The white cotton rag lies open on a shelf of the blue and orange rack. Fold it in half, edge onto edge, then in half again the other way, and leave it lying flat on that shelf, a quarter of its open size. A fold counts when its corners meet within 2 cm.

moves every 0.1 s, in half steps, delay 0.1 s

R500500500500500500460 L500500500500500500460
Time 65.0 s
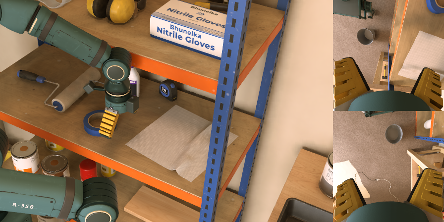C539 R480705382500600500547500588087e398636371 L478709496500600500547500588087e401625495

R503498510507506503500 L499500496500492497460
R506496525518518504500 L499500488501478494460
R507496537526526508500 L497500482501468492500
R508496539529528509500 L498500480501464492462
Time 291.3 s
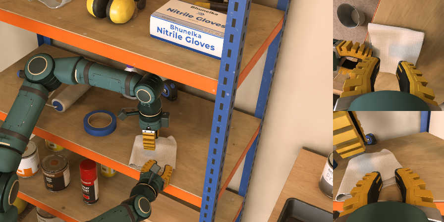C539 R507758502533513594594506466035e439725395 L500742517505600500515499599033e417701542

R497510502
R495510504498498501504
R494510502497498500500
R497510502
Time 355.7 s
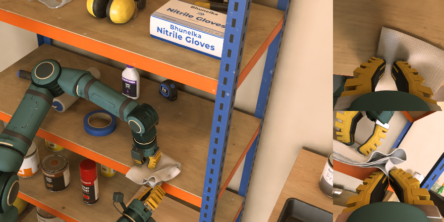C539 R506763484560474576543431442001e441751375 L497758510507599512588500452014e421708545

R500492497480508475500
R500494497479508478500
R502494499481508481500
R502494499484508482500
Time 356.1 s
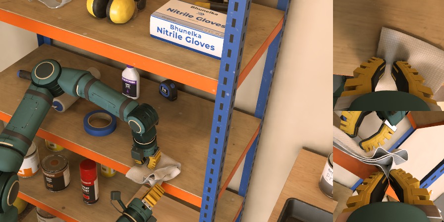C539 R506762484560475576527417452001e441745375 L497758510507599512588500452014e421708545

R502496499485506483500
R502496499487506485500
R502496499488506487500
hold
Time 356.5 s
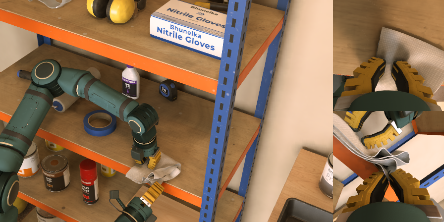C539 R506761483560476576516410459001e441742376 L497758510507599512588500452014e421708545

R500498500
hold
hold
hold
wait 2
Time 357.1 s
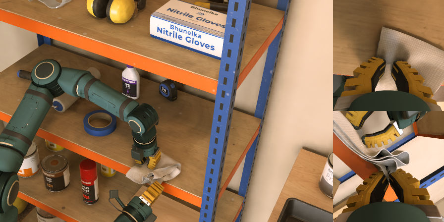C539 R506760483561476576513409461001e441741376 L497758510507599512588500452014e421708545

hold
hold
hold
hold
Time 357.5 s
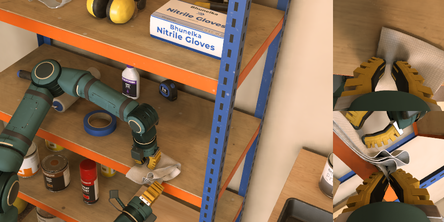C539 R506760483561476576513409461001e441741376 L497758510507599512588500452014e421708545

hold
hold
hold
hold
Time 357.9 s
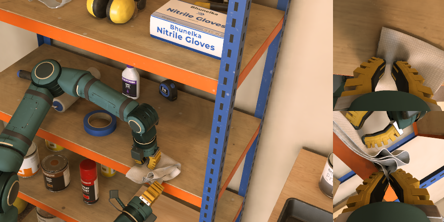C539 R506760483561476576513409461001e441741376 L497758510507599512588500452014e421708545

hold
hold
hold
hold
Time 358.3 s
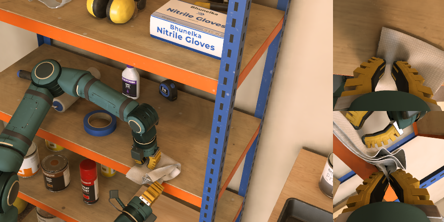C539 R506760483561476576513409461001e441741376 L497758510507599512588500452014e421708545

hold
hold
hold
hold
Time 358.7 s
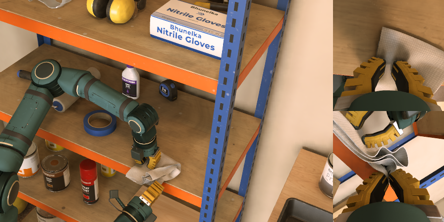C539 R506760483561476576513409461001e441741376 L497758510507599512588500452014e421708545

hold
hold
hold
hold
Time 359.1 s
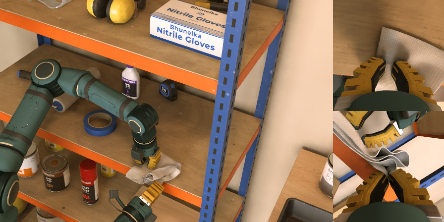C539 R506760483561476576513409461001e441741376 L497758510507599512588500452014e421708545

hold
hold
hold
hold
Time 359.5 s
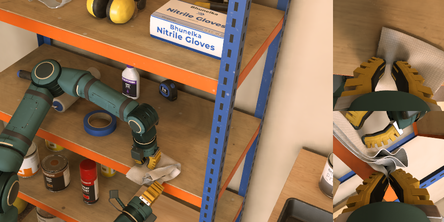C539 R506760483561476576513409461001e441741376 L497758510507599512588500452014e421708545

R502500499494500495514
R503498498486502488512
R503496498479504485500
R503496498478506484500
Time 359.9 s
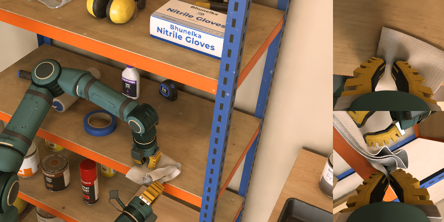C539 R506760483560478577507406467001e441739376 L497758510507599512588500452014e421708545

R503498498481506487500
R502500499483504487500 L501506502
R500498500490502493500 L504506509
L509506519
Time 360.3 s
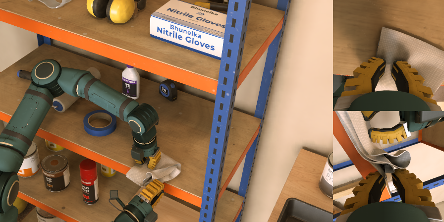C539 R506759483561482577497402479014e440734377 L497758510507599512588500452014e421708545

L513506525
L514506527
L514506527
L513506525
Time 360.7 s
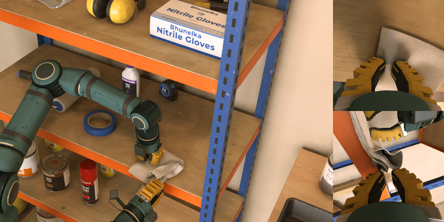C539 R506759483561482577497402480014e440733377 L500758514506599512588500452014e421709546

L513506525
L513506525
L513506525
L513506525
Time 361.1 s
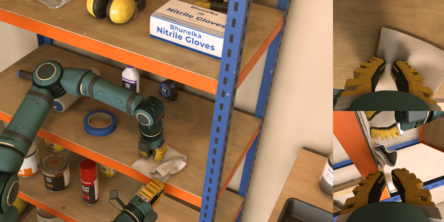C539 R506759483561482577497402480014e440733377 L502758519507599512588500452014e421710546

L514506527e504514505
L514506527
L513506525
L512506523
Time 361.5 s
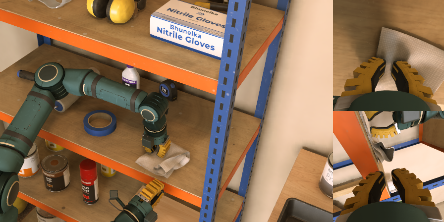C539 R506759483561482577497402480014e440733377 L505758524507599512588500452014e422712546

L507506517
hold
hold
hold
R496498505506498515492
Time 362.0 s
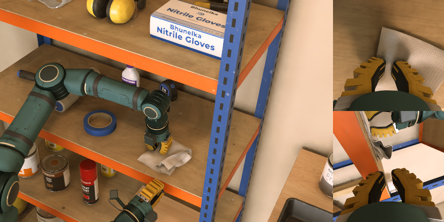C539 R506759483561482577497402480014e440733377 L506758526507599512588500452014e423712546

R492496506513498528500
R489492508516498535500
R489492508517498537500
R489492508516496535500
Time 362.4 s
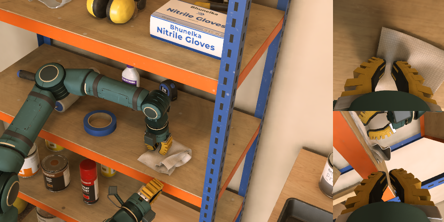C539 R505758484563488577516406471006e440732376 L506758526507599512588500452014e423712546

R487492507516496535500
R487492507516498535500e498488497
R490492507517498534508e498488497
R489492508517496534500
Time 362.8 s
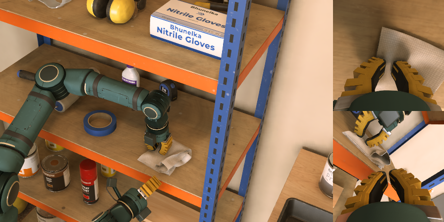C539 R503757485564494577537415462006e439731375 L506758526507599512588500452014e423712547

R490492507516496535500 L501506502
R490492507516498535500
R489492508516498535500
R489492508516498535500
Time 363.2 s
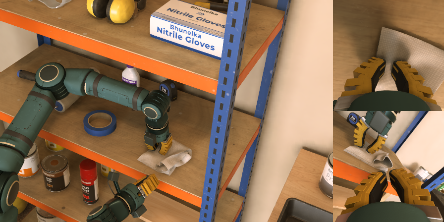C539 R500755486563500578557432454006e439729374 L506758526507599512588500452014e423712547

R489494508516496535500
R490492507517496537500
R490494507516498535500
R490492507516498535500
